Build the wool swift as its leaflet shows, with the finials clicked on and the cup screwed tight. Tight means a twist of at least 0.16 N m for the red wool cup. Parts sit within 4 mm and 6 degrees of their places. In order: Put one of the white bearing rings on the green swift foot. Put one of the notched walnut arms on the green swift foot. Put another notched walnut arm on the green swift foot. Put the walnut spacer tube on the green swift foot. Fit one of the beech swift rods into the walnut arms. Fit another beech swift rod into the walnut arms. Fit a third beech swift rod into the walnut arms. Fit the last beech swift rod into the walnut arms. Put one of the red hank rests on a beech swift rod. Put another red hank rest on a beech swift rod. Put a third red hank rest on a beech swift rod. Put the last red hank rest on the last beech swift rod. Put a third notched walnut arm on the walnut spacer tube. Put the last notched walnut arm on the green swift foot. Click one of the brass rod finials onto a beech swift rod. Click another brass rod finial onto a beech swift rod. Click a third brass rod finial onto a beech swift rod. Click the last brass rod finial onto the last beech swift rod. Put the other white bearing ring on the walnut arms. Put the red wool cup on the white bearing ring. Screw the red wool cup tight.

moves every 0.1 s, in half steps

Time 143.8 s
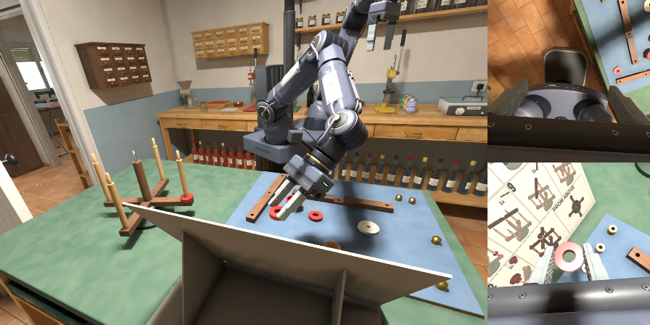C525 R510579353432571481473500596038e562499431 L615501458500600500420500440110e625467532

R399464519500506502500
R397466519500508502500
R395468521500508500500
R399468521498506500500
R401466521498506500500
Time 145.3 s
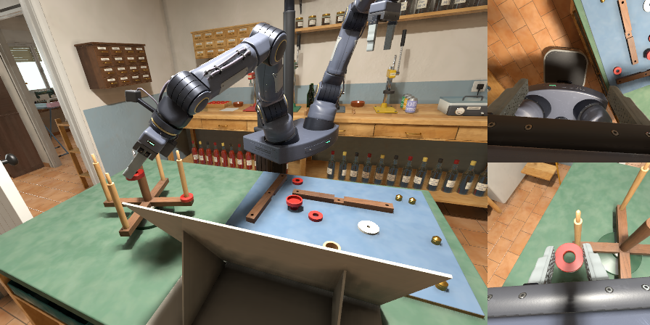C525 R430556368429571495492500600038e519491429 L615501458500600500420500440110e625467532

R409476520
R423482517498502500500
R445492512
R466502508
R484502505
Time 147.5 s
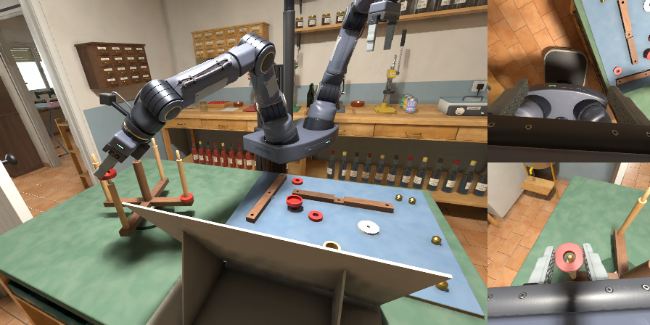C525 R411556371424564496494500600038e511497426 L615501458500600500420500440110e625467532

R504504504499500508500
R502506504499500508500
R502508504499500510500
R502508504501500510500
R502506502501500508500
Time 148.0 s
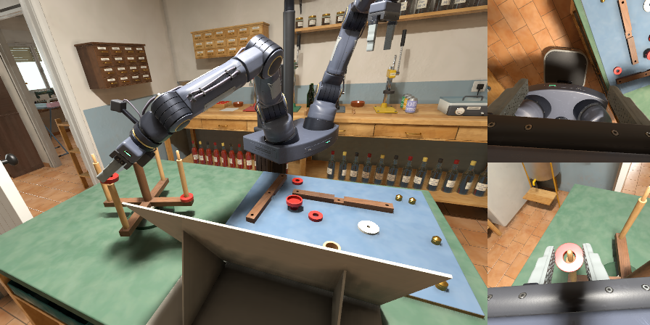C525 R412558371418558495494500600038e516500423 L615501458500600500420500440110e625467532

R502506504
R502506504498500502500
R500506504
R498508502
R496508502
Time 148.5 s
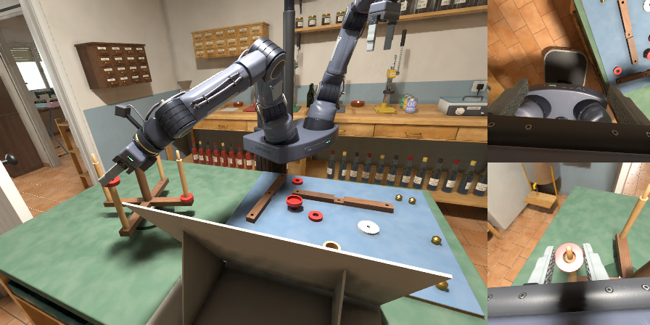C525 R412561371417556495494500600038e517501422 L615501458500600500420500440110e625467532

R494508502
R496506504500500496500
R498506504501500490500
R498506504501500486500
R500508504501500484500
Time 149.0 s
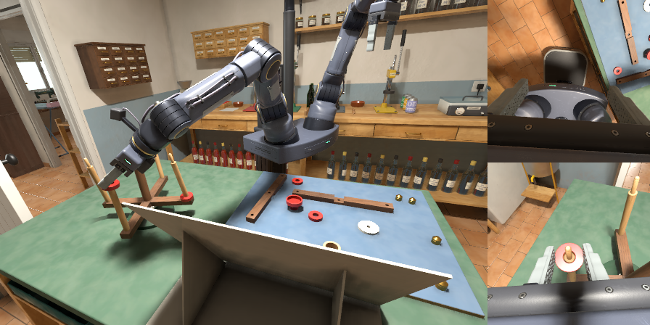C525 R411563371421561496494499600038e513501423 L615501458500600500420500440110e625467532

R500506504501500484500
R500506502501500484500
R500508502501500486500
R500512504499500490500
R500496504500500502500
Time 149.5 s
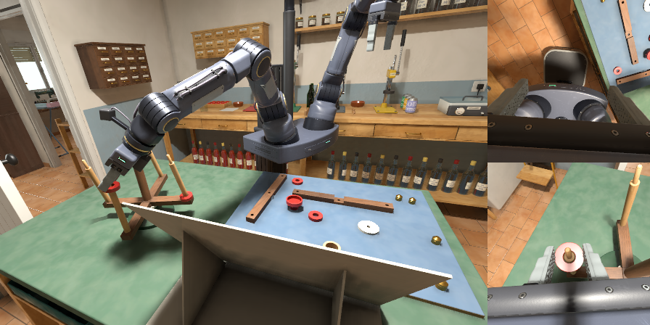C525 R411565371429570496494500600038e507500425 L615501458500600500420500440110e625467532

hold
hold
hold
hold
hold
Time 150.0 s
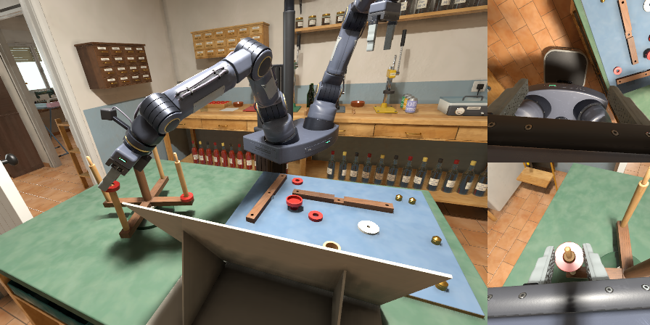C525 R411564371427568496494499600038e508500425 L615501458500600500420500440110e625467532

R500498502
R500492502
R502480502
R502470504
R500468504
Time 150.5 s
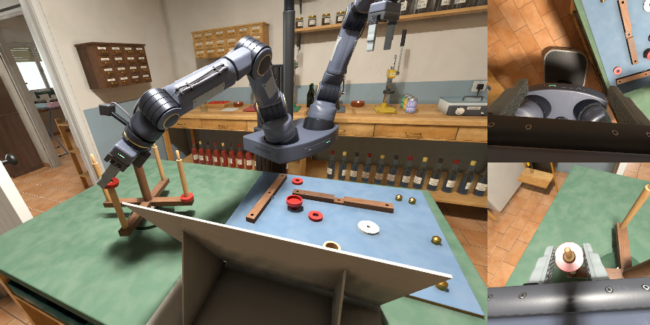C525 R411562371427568496494499600038e508499426 L615501458500600500420500440110e625467532

R498476504
R500488504
hold
hold
hold
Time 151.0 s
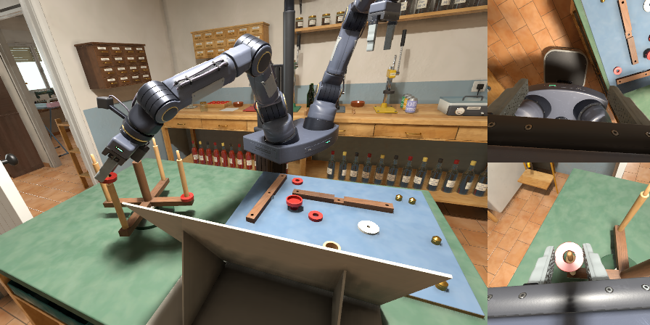C525 R411558371427568496494499600038e508498427 L615501458500600500420500440110e625467532

hold
hold
hold
hold
hold
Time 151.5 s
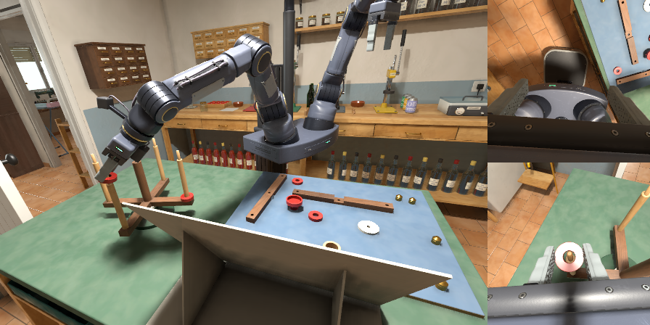C525 R411558371427568496494499600038e508498427 L615501458500600500420500440110e625467532

hold
hold
hold
hold
hold
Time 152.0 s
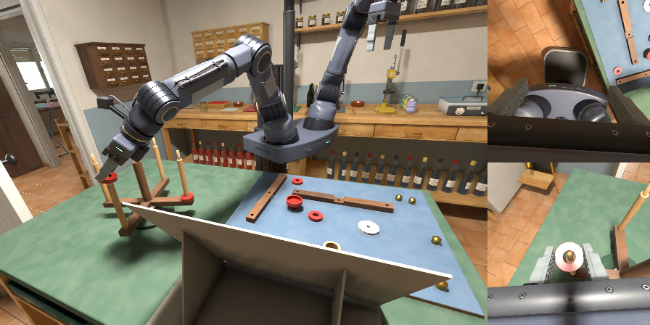C525 R411558371427568496494499600038e508498427 L615501458500600500420500440110e625467532

hold
hold
hold
R500498504498500506500
R500498504497500514500
R504500502497500518500
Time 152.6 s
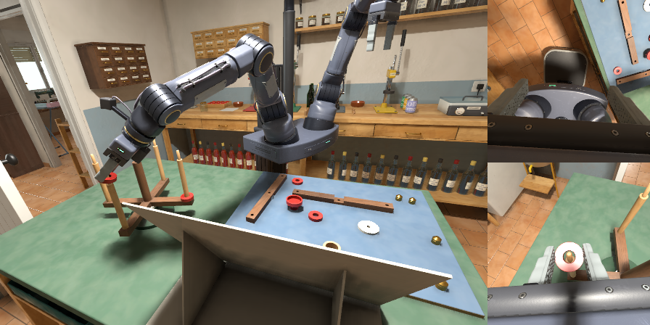C525 R411558371424565496494500600038e510498426 L615501458500600500420500440110e625467532

R504498502499500518500
R504498504499500516500
R502498506499500516500
R502500504499500514500
R502504502499500510500
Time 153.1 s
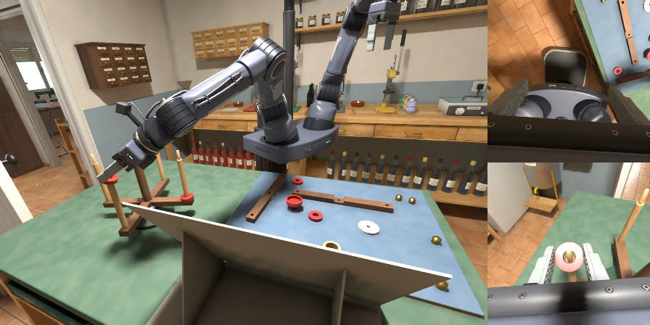C525 R412559371415552495494500600038e518501422 L615501458500600500420500440110e625467532

R502506504
R502508504500500502500
R498508504
R496508502
R496508502500500498500
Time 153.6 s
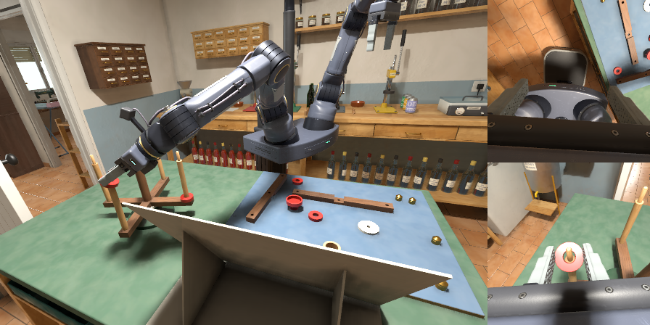C525 R411561371414550495494500600038e519504420 L615501458500600500420500440110e625467532

R496508502500500496500
R496506502499500490500
R498506502501500484500
R500506502501500482500
R500506504501500482500
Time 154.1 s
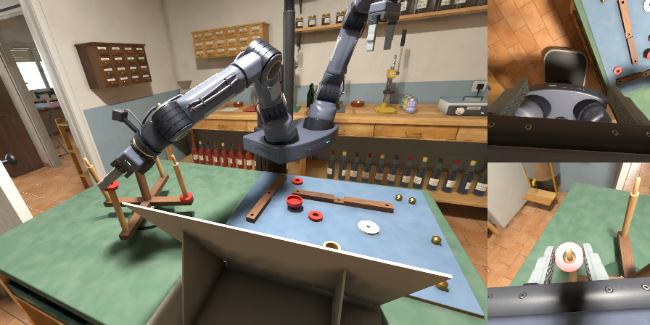C525 R411563371419559495494500600038e513501423 L615501458500600500420500440110e625467532

R500506504501500482500
R498508504501500484500
R498510504501500486500
R500512504501500490500
R500498502500500502500
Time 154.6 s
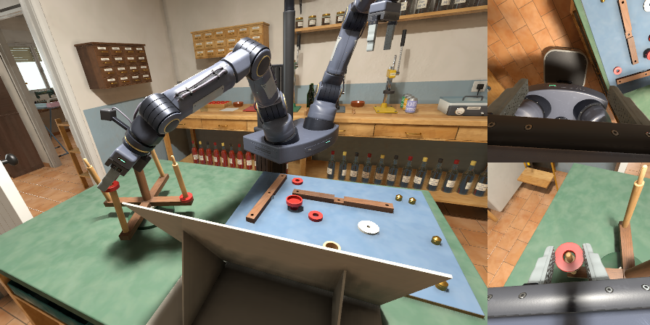C525 R410565371427568496494500600038e507500425 L615501458500600500420500440110e625467532

hold
hold
R500498504
hold
hold
R502486502
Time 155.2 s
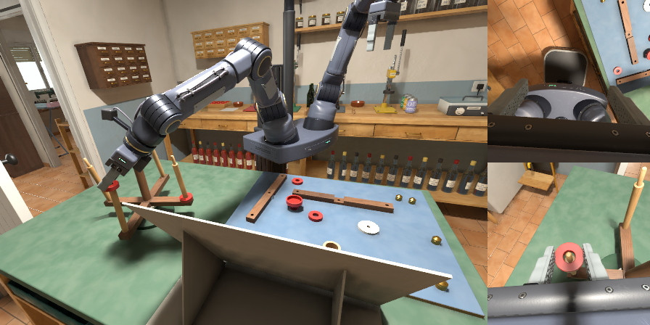C525 R410564371426567496494500600038e508500425 L615501458500600500420500440110e625467532

R502472502
R502466504
R502472504
R502482504
hold
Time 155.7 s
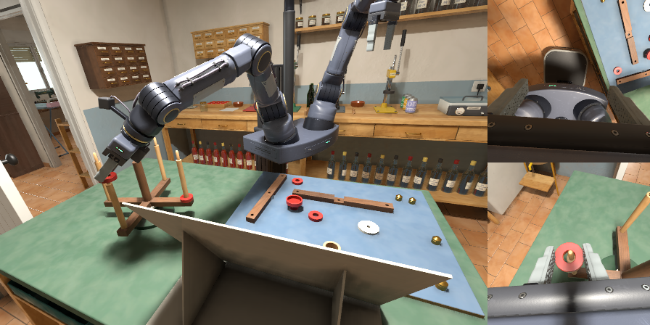C525 R411558371426567496494500600038e508497427 L615501458500600500420500440110e625467532

hold
hold
hold
hold
hold
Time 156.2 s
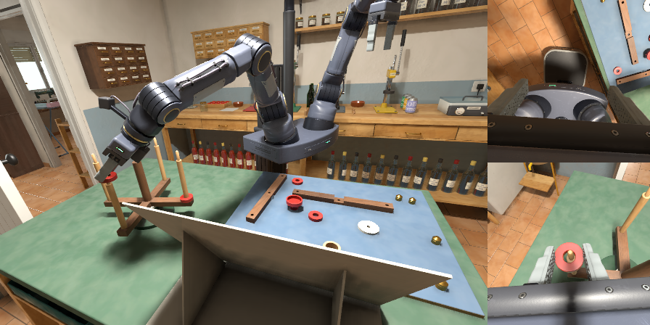C525 R411558371426567496494500600038e508497427 L615501458500600500420500440110e625467532

hold
hold
hold
hold
hold
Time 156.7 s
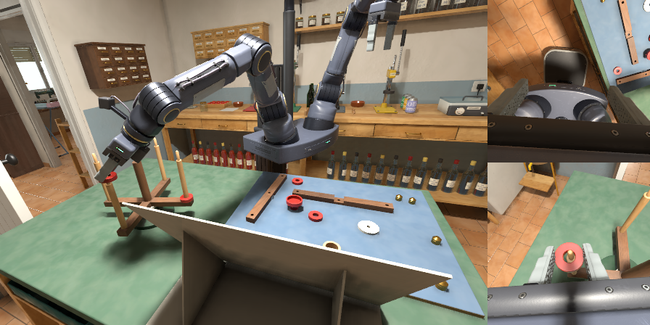C525 R411558371426567496494500600038e508497427 L615501458500600500420500440110e625467532

hold
hold
hold
hold
R500498504498500504500
R500498504499500512500
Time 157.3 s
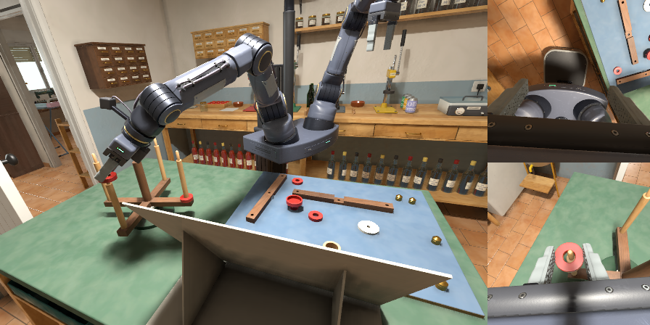C525 R411558371424565495494500600038e508497427 L615501458500600500420500440110e625467532

R502498504499500516500
R502498504499500516500
R500498504499500518500
R502500504499500518500
R504500504499500514500
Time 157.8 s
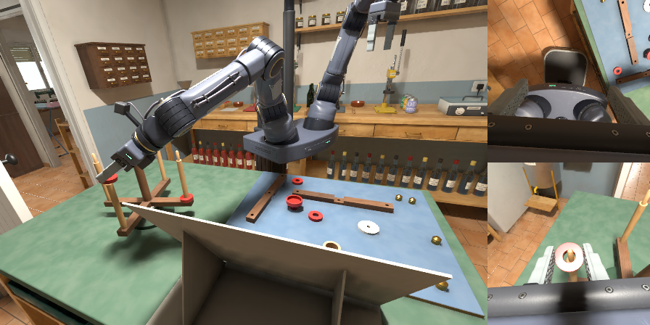C525 R411559371415552495494500600038e516500423 L615501458500600500420500440110e625467532

R502502504499500508500
R500504504
R500506504
R498508504
R494508502
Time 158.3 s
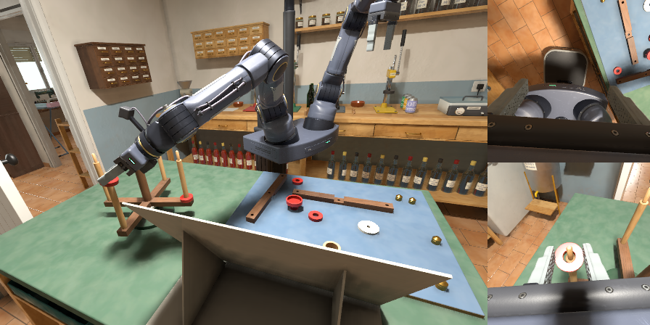C525 R411560371414550495494500600038e518502421 L615501458500600500420500440110e625467532

R494508500500500498500
R496506502500500496500
R498506504499500490500
R498506504501500486500
R498504504501500484500
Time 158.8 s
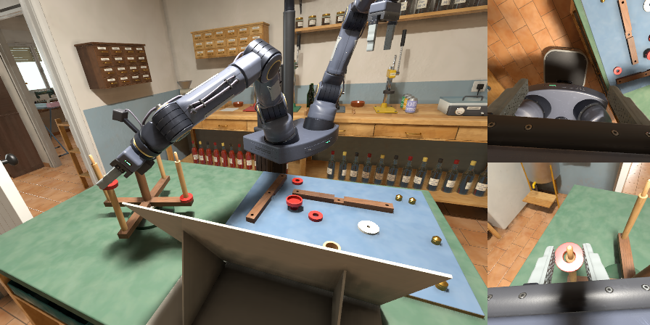C525 R410563371418557495494500600038e514502422 L615501458500600500420500440110e625467532

R500504502501500482500
R500504502501500482500
R498504502501500482500
R498504504499500486500
R500508504499500490500
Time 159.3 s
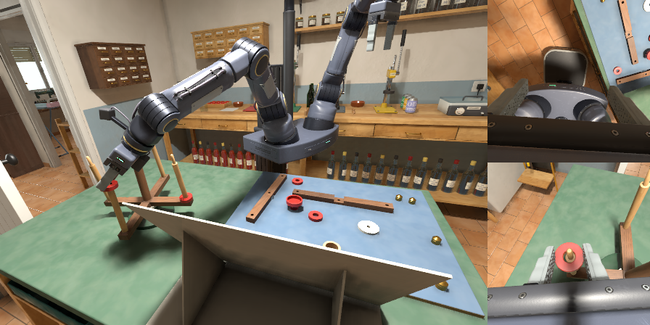C525 R409564371427568496495500600038e506500426 L615501458500600500420500440110e625467532

R502510504
R500498502500500500500
R500496502500500500500
hold
hold
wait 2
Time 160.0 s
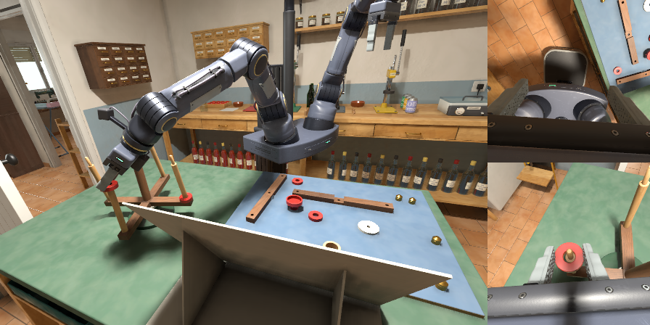C525 R409564371428569496494500600038e505500426 L615501458500600500420500440110e625467532

R500498504
R502486504500500498500
R502474504
R500470504
R500472504
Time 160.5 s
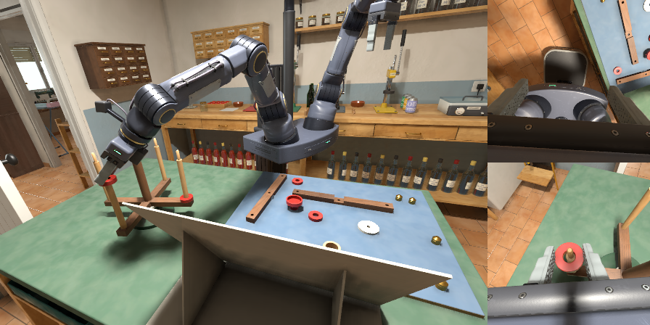C525 R410560371429570496494500600038e505498428 L615501458500600500420500440110e625467532

R500482502
hold
hold
hold
hold
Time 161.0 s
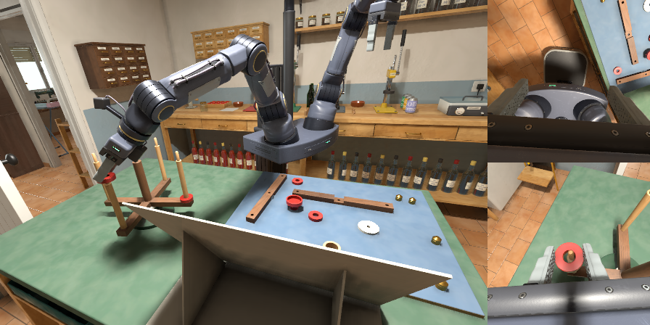C525 R410559371429570496494500600038e505497428 L615501458500600500420500440110e625467532

hold
hold
hold
hold
hold
